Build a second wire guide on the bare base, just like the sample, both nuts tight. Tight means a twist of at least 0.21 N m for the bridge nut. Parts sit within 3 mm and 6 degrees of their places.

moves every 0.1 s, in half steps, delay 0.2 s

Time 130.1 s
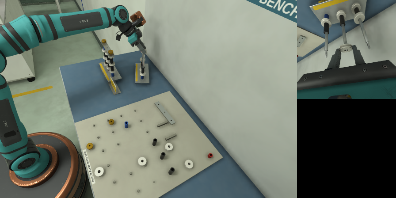C549 R508629453563578503495500600035

hold
hold
R498506499
R498518499
R498542499
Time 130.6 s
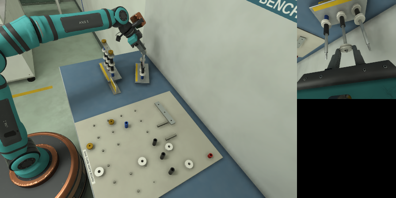C549 R508630453563578503495500600035

R500562498
R500576498
R498580499
R498566499
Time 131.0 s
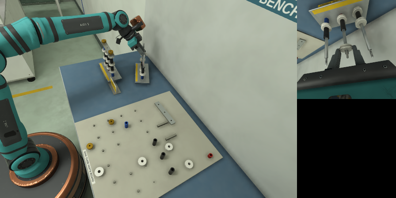C549 R508636453563578503495500600035

R498548499
R498528499
R498516499
hold
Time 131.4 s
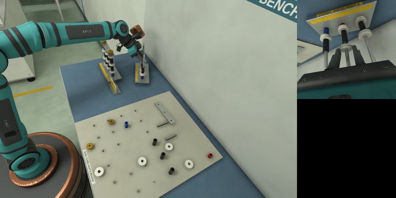C549 R508647454563578503495500600035

R500502498500500500510
R500498498500500500509
hold
hold
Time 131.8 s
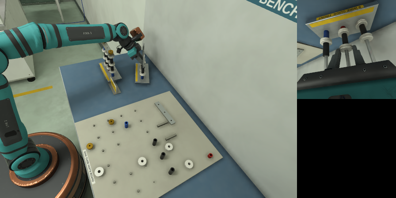C549 R508650453563578503495500600043

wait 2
R498486499
R498468499
R498438499
R500408498
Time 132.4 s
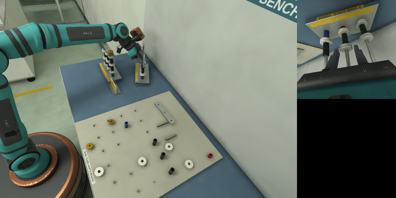C549 R508649453563578503495500600044

R500382498
R501366496
R501370479
R505384455
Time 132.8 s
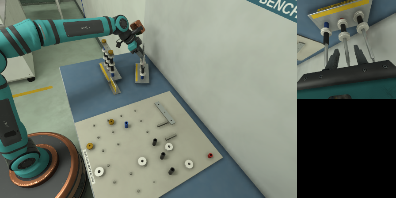C549 R508637453563578503495500600044

R510416419
R515446389
R518470366
R519484355
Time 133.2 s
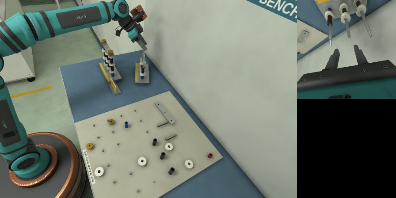C549 R509619448563578503495500600044

R519494353
R519502353500500500497
R517510354
R518518356
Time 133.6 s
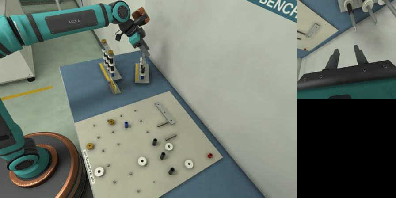C549 R512616426563578503495500600044

R518526356
R517534358500502500497
R518542360
R516548362
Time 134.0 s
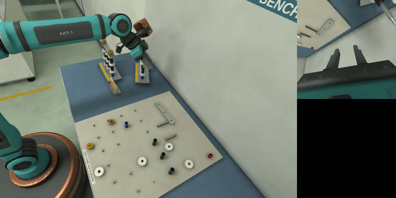C549 R515618403562578503495500600041

R517554364
R517556366498500499496
R517558366
R515558367
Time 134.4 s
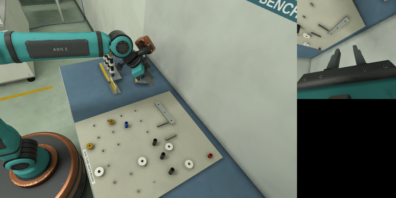C549 R519626381562578503495499600038

R515558367
R515558367500500500496
R516560369
R515562373
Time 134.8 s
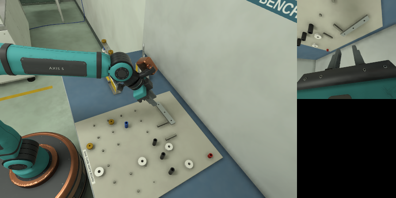C549 R522636360563578503495500600034

R513562382
R511560397
R508550420
R506538445
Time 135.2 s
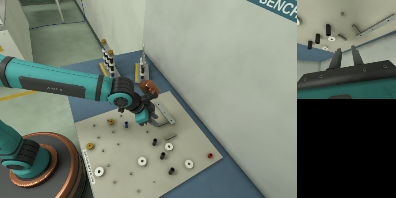C549 R525647338563578504495499600030

R503520469
hold
R497502495
hold
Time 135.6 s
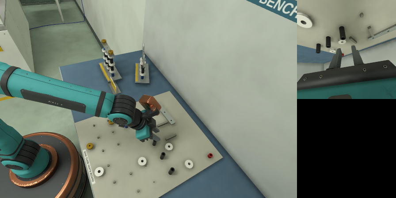C549 R526653329563578504495500600030

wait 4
R496496501
R497496503
hold
hold
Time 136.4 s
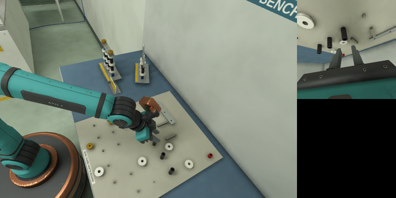C549 R526654329563578503495500600030

hold
R496506501
R496520499
R496540499
R498554499
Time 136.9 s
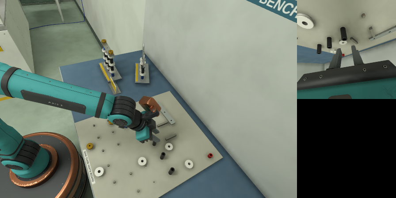C549 R526654329563578503495500600030

R498552500
R498544500
R496528501
R496516499
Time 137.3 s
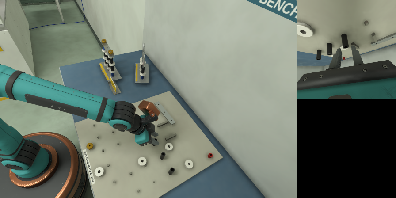C549 R526661329563578503495500600030

hold
hold
R498498500
R498498500500500500471
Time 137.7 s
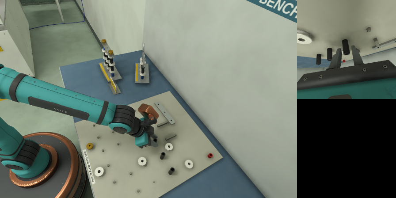C549 R526665329563578503495500600030

hold
hold
hold
hold
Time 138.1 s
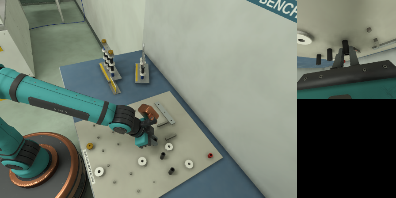C549 R526666329563578503495500600016

hold
R498484500
R497468503
R495442520
R492426543
R488422577
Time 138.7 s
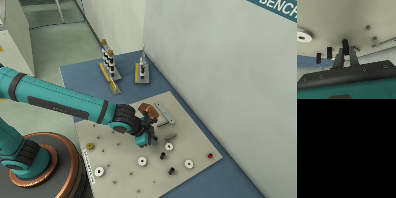C549 R526663329563578503495500600016

R483426607
R480434627
R480438637
R479440639
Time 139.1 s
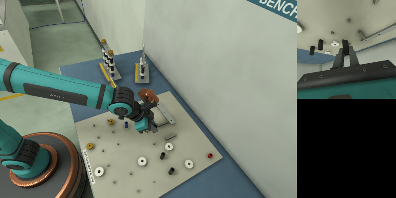C549 R524651344563578503495500600016

R479440639
R478440640
R478440640
R477440640
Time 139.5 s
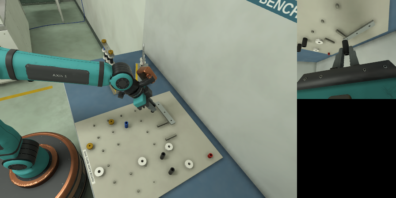C549 R522643363563578502495500600016

R479440639
R479440639
R479442639
R479440639
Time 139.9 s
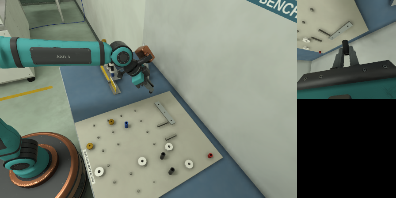C549 R518632388563578503495500600016

R479440639
R479440639
R479442639
R477444640
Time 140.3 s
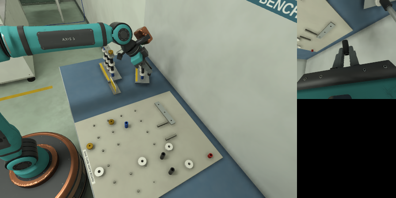C549 R515623410563578503495500600016

R478450642
R478458642
R480468641
R479480639
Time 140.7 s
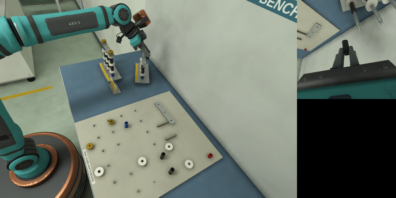C549 R512616430563578503495500600016

R479488639
R480498633
R481506622
R484510595
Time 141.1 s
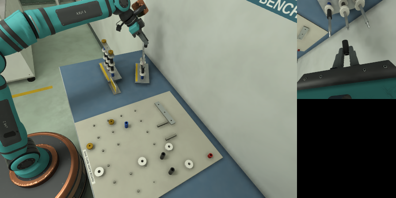C549 R509613452563578503495500600016

R490512566
R495508536
hold
hold
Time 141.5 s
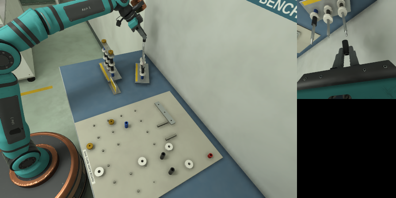C549 R507615468563578503495500600016

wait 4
R499498496
hold
R499498496
R499498496
hold
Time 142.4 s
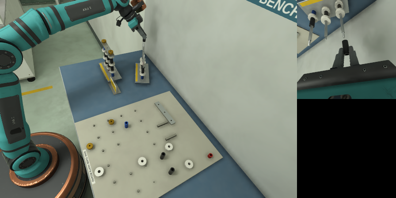C549 R507616469563578503495500600016

hold
R500504498
R500514498
R500526498
R500536498
R500538498
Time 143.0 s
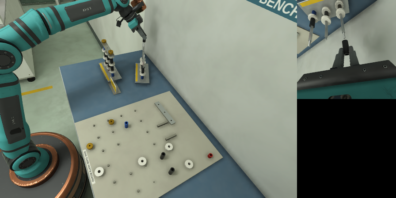C549 R507617469563578503495500600016

R499536496
R498528499
R497522497
hold
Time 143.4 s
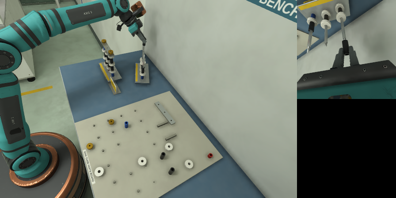C549 R508623469563578503495500600016

R500504498
hold
hold
R500508498
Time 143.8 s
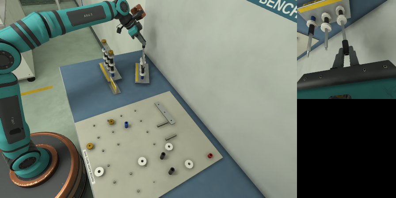C549 R507626468563578503495500600016

R498520499
R498546499
R498566499
R500582498
R500586498
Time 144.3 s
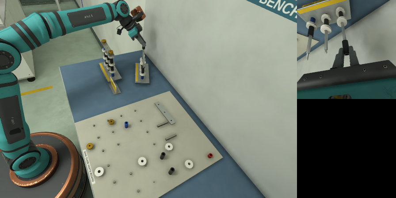C549 R507630469563578503495500600016

R499572496
R497552497
R498532499
R498518499
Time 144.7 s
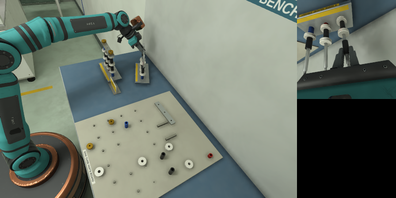C549 R508642469563578503495500600016

hold
R500500498500500500510
R500498498500500500509
hold
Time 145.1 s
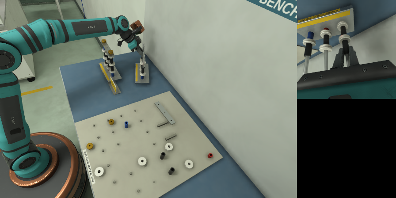C549 R507647468563578503495500600016

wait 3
R487492497
R472486495
R452470481
R441456461
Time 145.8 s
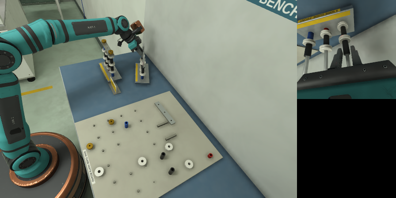C549 R507647468563578503495500600025

R455442426
R475432399
R497428377
R507428369
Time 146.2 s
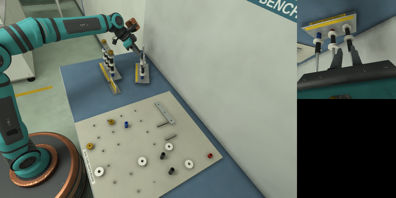C549 R500641464563578503495500600025

R510426364
R510428364
R510434360
R511444358500502500503
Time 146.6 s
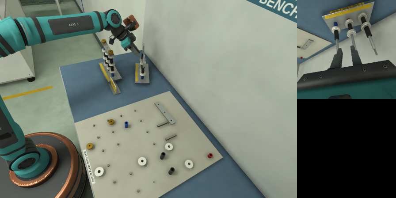C549 R500630444563578503495500600025

R512456353
R512470351500502498504
R511488349
R511502349
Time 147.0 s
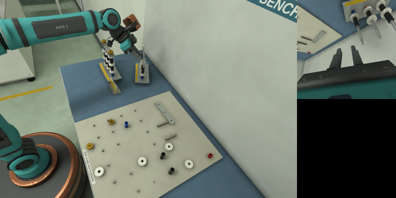C549 R502620419562578504495499600029

R512516349498500500500
R512530351498500500504
R510542354
R511550358500500500503
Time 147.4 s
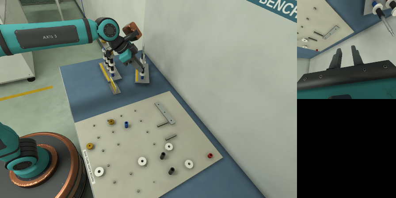C549 R505621395563578503495499600033

R512552359
R510554358
R510556358
R509556359498502500505
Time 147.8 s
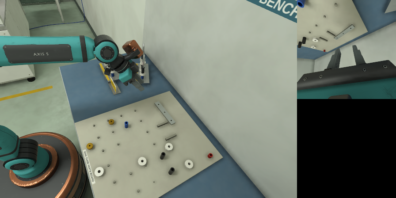C549 R507628375563578504495499600036

R511554358
R511554360
R510556358
R510556360500500498504
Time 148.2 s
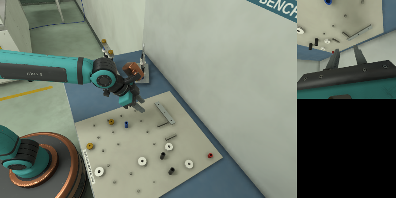C549 R509638350562578504495499600041

R510558360
R509558364
R509560375498502500500
R508560388
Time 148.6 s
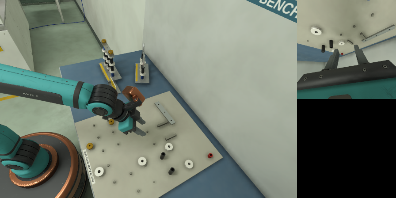C549 R511647330563578504495499600045

R507550414
R502538440
R500524467
hold
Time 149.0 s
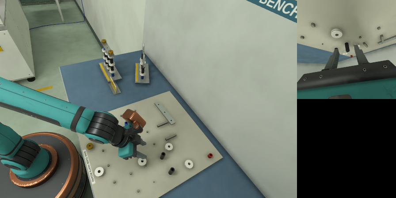C549 R513657311563578503495500600045

hold
hold
hold
hold
